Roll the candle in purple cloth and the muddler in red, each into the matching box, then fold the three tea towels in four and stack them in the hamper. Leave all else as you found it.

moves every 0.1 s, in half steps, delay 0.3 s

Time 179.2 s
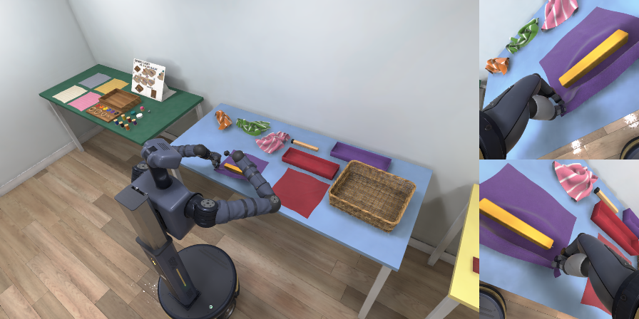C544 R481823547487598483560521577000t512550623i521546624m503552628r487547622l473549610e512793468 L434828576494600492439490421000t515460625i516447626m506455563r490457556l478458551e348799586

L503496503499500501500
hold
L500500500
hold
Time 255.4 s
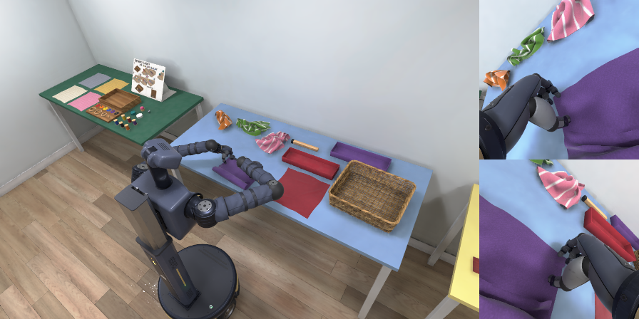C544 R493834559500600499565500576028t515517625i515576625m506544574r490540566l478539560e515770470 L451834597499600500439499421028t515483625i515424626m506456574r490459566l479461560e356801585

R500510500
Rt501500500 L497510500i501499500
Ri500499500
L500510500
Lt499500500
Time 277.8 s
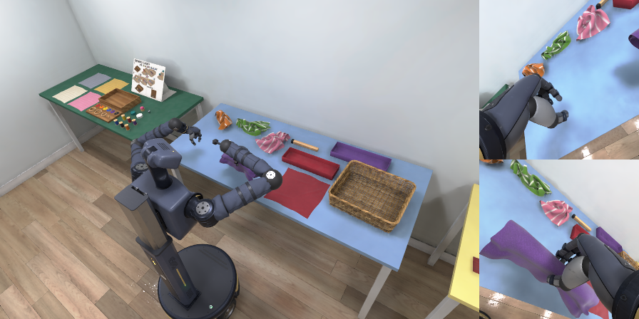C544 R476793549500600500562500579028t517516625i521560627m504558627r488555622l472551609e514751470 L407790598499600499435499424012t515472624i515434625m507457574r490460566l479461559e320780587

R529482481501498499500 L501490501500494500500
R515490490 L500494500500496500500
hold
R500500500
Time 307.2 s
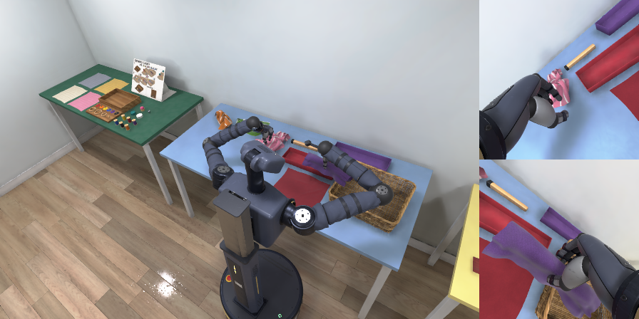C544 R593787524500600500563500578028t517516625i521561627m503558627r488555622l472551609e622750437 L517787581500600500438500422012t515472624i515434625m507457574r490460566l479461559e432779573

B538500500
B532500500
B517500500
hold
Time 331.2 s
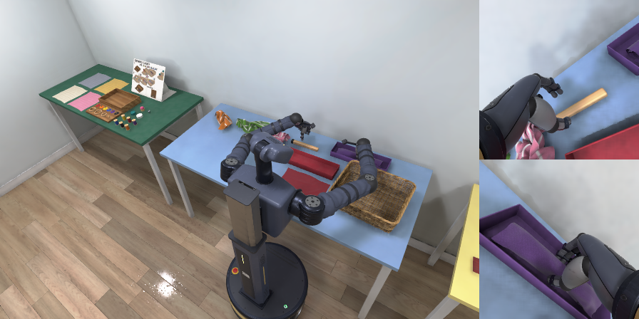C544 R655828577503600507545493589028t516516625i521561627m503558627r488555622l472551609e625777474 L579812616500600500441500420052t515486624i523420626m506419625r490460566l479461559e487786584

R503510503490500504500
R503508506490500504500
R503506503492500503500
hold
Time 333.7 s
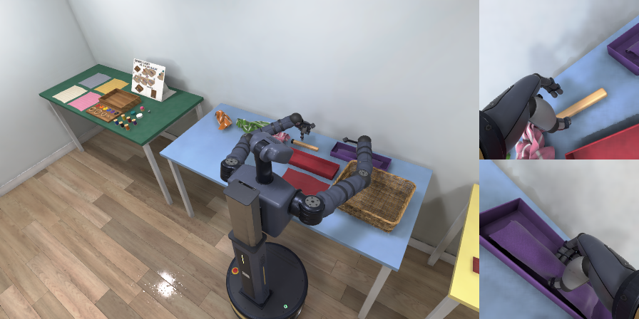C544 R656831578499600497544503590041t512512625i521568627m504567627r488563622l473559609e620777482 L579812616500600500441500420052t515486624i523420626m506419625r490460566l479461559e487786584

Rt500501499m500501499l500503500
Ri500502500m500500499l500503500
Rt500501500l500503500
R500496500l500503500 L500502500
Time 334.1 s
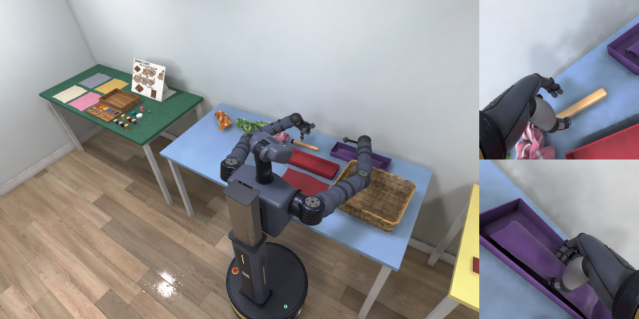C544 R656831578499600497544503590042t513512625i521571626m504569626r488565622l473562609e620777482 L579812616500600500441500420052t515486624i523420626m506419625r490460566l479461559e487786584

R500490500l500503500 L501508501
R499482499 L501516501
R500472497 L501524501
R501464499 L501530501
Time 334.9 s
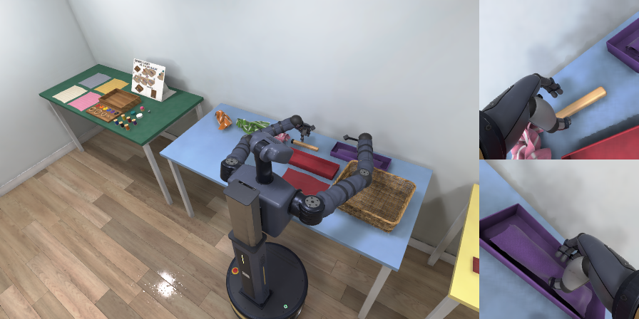C544 R656825578499600497544503590042t513513624i521572626m504569625r488565621l473568609e621774482 L579817616500600500441500420052t515486624i523420626m506419625r490460566l479461559e487789583

R491446489501506499500 L501526501
R487446488501508499500e512466479 L501526499
R483448483501508501500 L501526499
R477448481501506501500 L500522500
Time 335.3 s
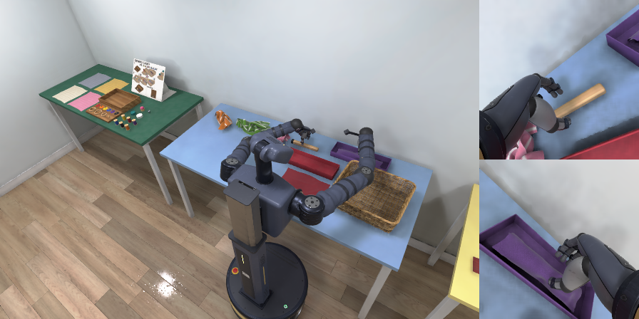C544 R655815577499600497545503589042t513513624i521572626m504569625r488565621l473568609e622770480 L580824617500600500441500419052t515486624i523420626m506419625r490460566l479461559e487792582

R474450478501506499500 L500520500
R471452475501506499500 L500516500
R471458475500506500500 L500512500
R473462476500506500500 L500508500
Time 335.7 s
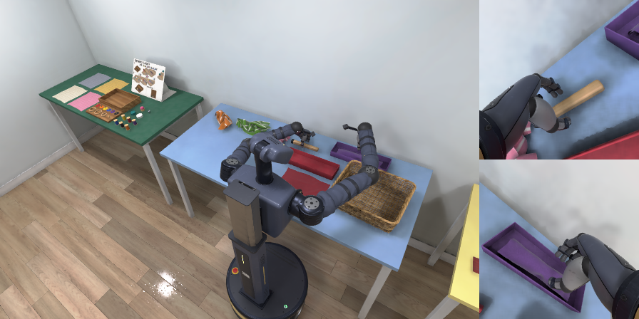C544 R652804574499600499550501586042t513513624i521572626m504569625r488565621l473568609e625763475 L580829617500600500441500419052t515486624i523420626m506419625r490460566l479461559e487794581

R474468478500506500500 L500506500
R477474481 L500504500
R483482483500502500500
R487486488500502500500
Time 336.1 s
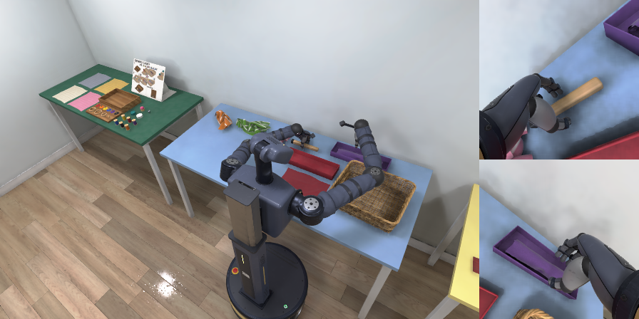C544 R646794569500600500554500584042t513513624i521573626m504569625r488565621l473568609e628759469 L580832617500600500441500419052t515486624i523420626m506419625r490460566l479461559e487796581

hold
L500500500
hold
hold
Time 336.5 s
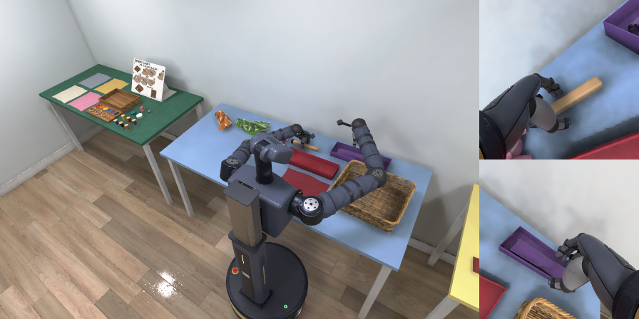C544 R642790565501600500556499583042t513513624i521572626m504569625r488565621l473568609e629757466 L580833617500600500441500419052t515486624i523420626m506419625r490460566l479461559e487796581

Lt500495500i500505500m500505500
hold
Lt500495500i500505500m500505500
Lt500496500i500506500m500505500
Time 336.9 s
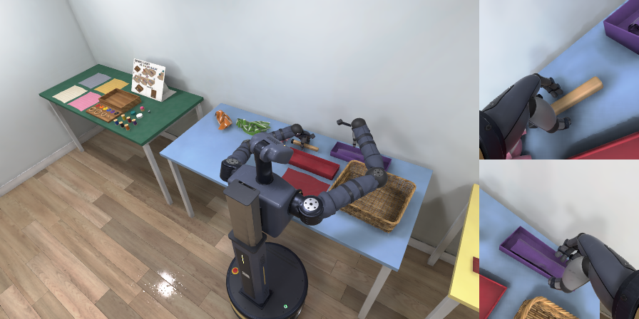C544 R642790565500600500556500583042t513513624i521573626m504569625r488565621l473568609e629757466 L580833617500600500441500419052t515486624i523420626m506419625r490460566l479461559e487796581

Lt500496500i500506500m500505500
Lt500496500i500506500m500505500
Lt500496500i500506500m500505500
Lt499496500i500506500m500505500
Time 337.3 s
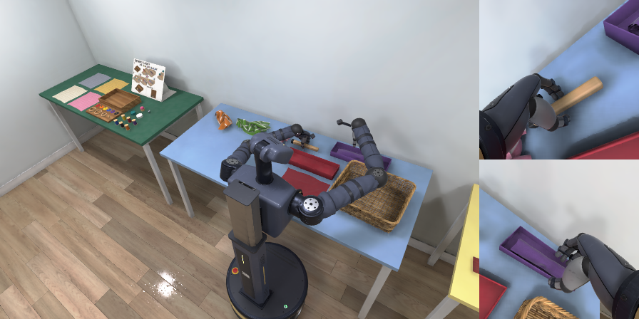C544 R642790565500600500556500583042t513513624i521573626m504569625r488565621l473568609e629757466 L580833617500600500441500419038t515480624i523428626m506427625r490460566l479461559e487796581

Lt499496500i500506500m500505500
Lt500496500i500506500m500505500
Lt500495500i500506500m500505500
Lt501500500i500501499m500505500
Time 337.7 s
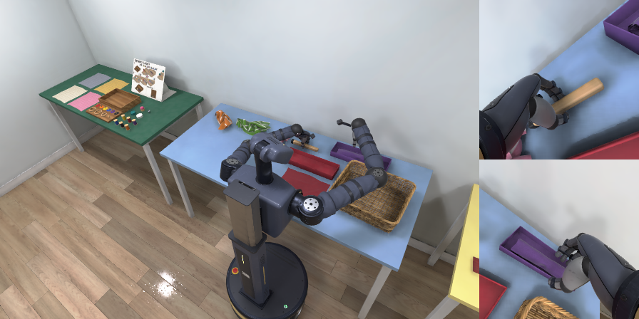C544 R642790565500600500556500583042t513513624i521573626m504569625r488565621l473568609e629757466 L580833617500600500441500419027t515476624i523435626m506433625r490460566l479461559e487796581

Lt500498500i500503499m500501500
Lt501491498i499506499m500502499
Lt501483496i499509498m500505498r500500497l500500498
Lt502480494i499510497m500507497
Lr500500497l501500497
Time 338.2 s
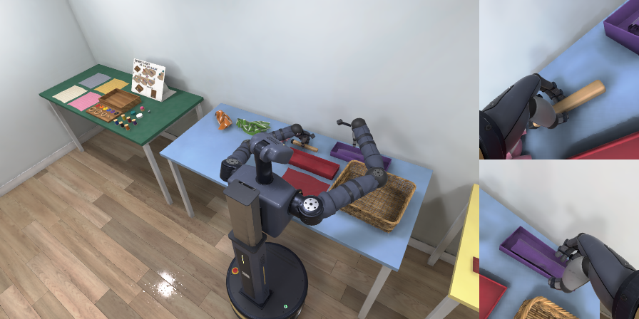C544 R642790565500600500556500583042t513513624i521572626m504569625r488565621l473568609e629757466 L580833617500600500441500419022t515475625i524438626m506438626r490460566l479461559e487796581

Lt502480494i498512496m500508496r500500497
Ll501499498
R499498499t502504500i500504500m500507500r500512500l500511500 L500492500r500500497l500500498
R497496492 L499468499
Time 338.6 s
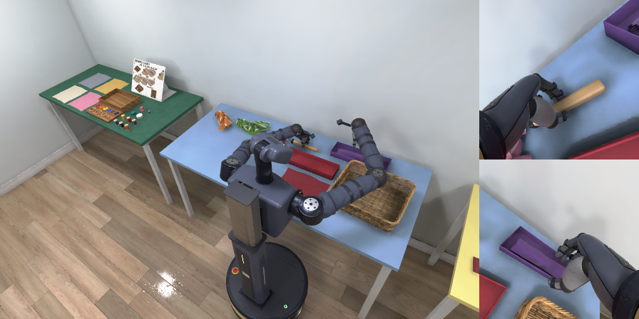C544 R642790565500600500556500583042t513513624i521573626m504569625r488565621l473568609e629757466 L580833617500600500441500419019t515472624i524439626m506438625r490460562l479461557e487796581

R494494483m500506500 L496444496m499508497r500499497l500500498e499470510
R492494473 L494430492
R489494465 L494430486
R488498458 L494442480r499499498l500499498
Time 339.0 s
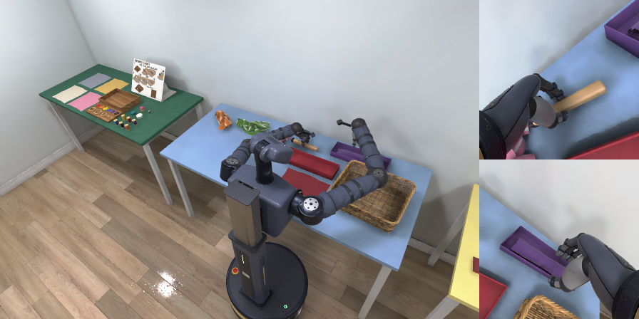C544 R641789564500600500556500583044t514517624i521576626m504575625r488576621l473578609e629757465 L580829617500600500441500419019t515473624i524440626m507438625r490460559l479461554e487795581

R485500449500502503500e513496449 L492456470
R482500438 L495462456
R477498428 L496464441r500498499l500499499
R474498420500502500500 L498468424
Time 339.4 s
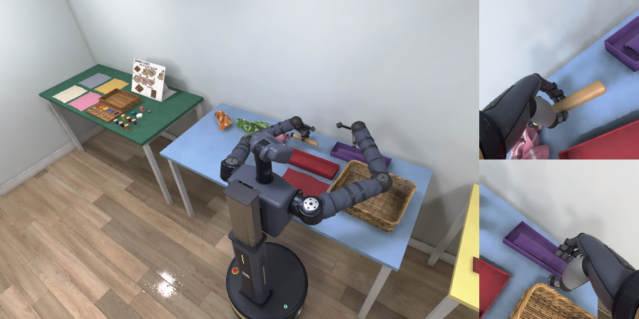C544 R639789556501600500557500582044t514517624i521576626m504576625r488577621l473579609e631757458 L578816613500600500441500419019t515473624i524440626m506438625r490458557l479460552e486789583

R474502411 L501474412
R473502407499502501500 L502478402e517494497
R470502404 L504482395
R468502406 L504486392
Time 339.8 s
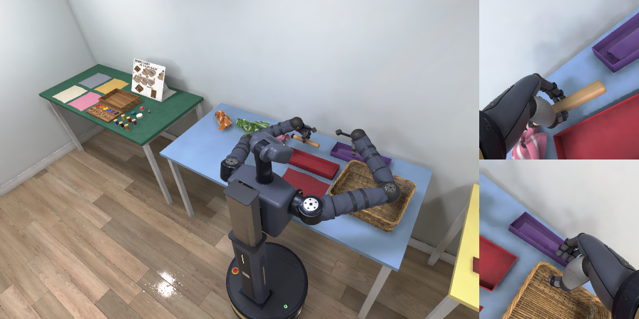C544 R634789541500600501558499581044t514517624i521576626m504576625r488577621l473579609e634757444 L577808600501600500441501419019t515473624i524440626m506438625r490457556l478459551e486788583

R471504409499502501500e490504418 L505492397499502501500
R476504418e487502424 L504496407e537492488
R479502435 L503498425e528478494
R488502466 L501498459e516480498
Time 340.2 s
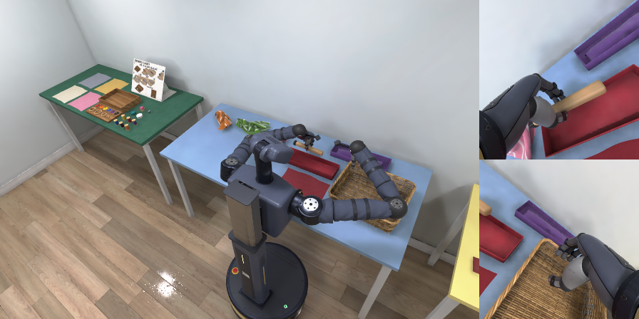C544 R627789520500600501559499581044t514517624i521576626m504576625r488577621l473579609e634759426 L578805577501600500441501419019t515473624i524440626m506438625r490457556l478459551e491788582

R497500492
hold
hold
R499500499 Lt503481495
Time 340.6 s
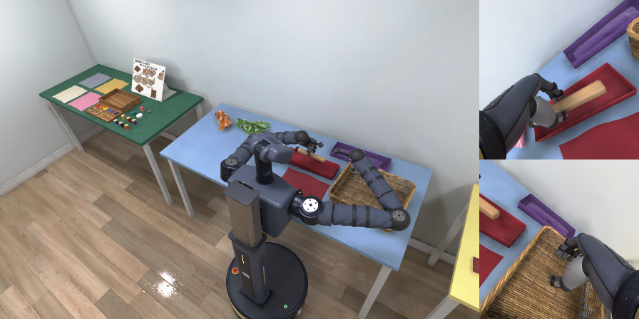C544 R624790509500600501559500580044t514517624i521576626m504576625r488577621l473579609e631760413 L578805564500600500441501419019t515473624i524440626m506438625r490457556l478459551e497785580

hold
hold
L500500500
hold
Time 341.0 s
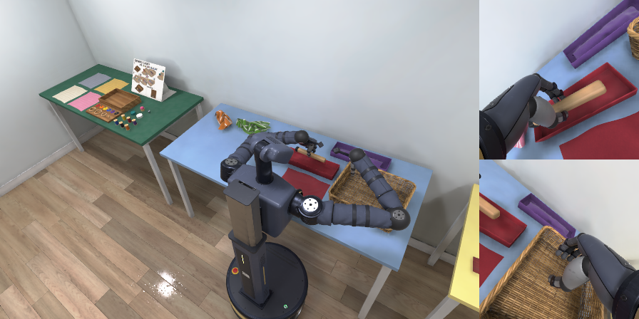C544 R624790509500600500559500581044t514517624i521576626m504576625r488577621l473579609e631760413 L578805565500600500441500419019t515473625i524440626m506438625r490457556l478459551e497785580

hold
B498500500
B490500501
B478500503
B464500504
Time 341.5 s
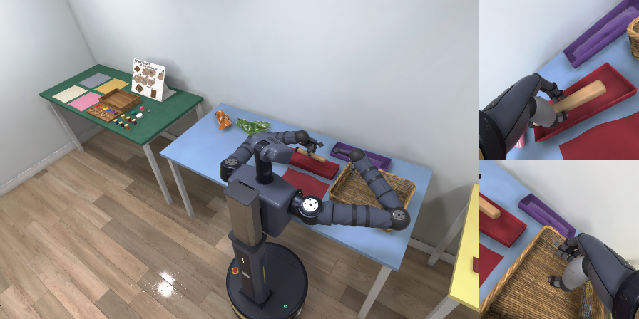C544 R624790509499600500559500581044t514517624i521576626m504576625r488577621l473579609e631760413 L578805565500600500441500419019t515473625i524440626m506438625r490457556l478459551e497785580

B452500505
B443500506
B439500507
B439500507
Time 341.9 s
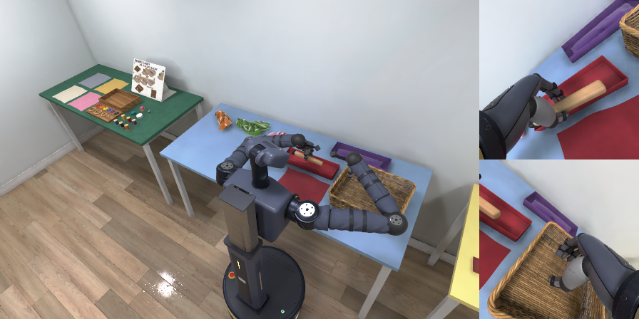C544 R617790502499600500559501581044t514517624i521576626m504576625r488577621l473579609e626760407 L571805557500600499441499419019t515473625i524440626m506438625r490457556l478459551e490785574

B442499507
B449500506
B459500504
B471500502
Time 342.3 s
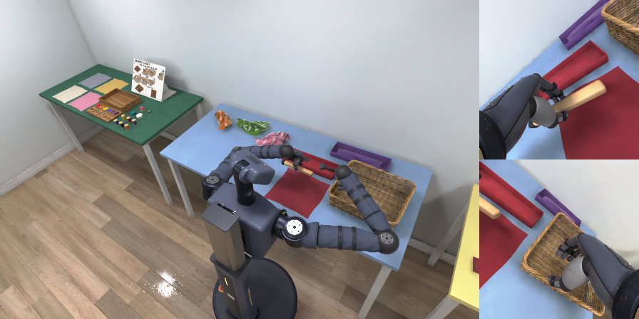C544 R599790483500600500557500582044t514517624i521576626m504576625r488577621l473579609e611760390 L553805537500600500443500418019t515473625i524440626m506438625r490457556l478459551e473785554

B485500502
hold
hold
Lt504480494
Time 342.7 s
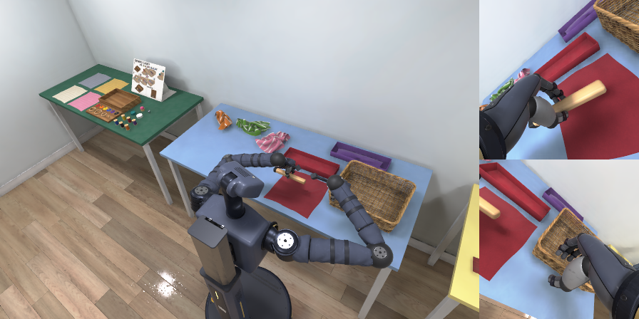C544 R589789472500600501556500583044t514517624i521576626m504576625r488577621l473579609e601760377 L542804525500600500444500417019t515473625i524440626m506438625r490457556l478459551e460785539

hold
hold
hold
hold
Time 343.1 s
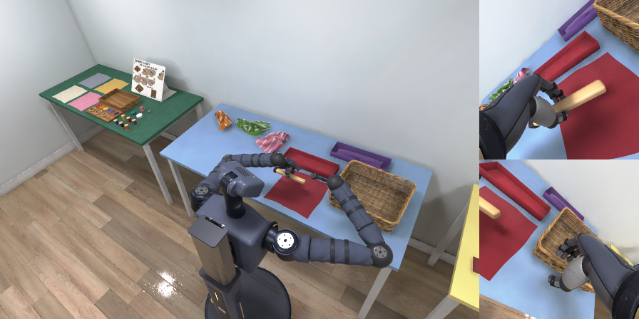C544 R589790472499600500556500583044t514517624i521576626m504576625r488577621l473579609e601760376 L542805526500600500444500417019t516473625i524440626m506438625r490457556l478459551e459785538

L506508497
L511516491
L517528486
L522540483500502500500
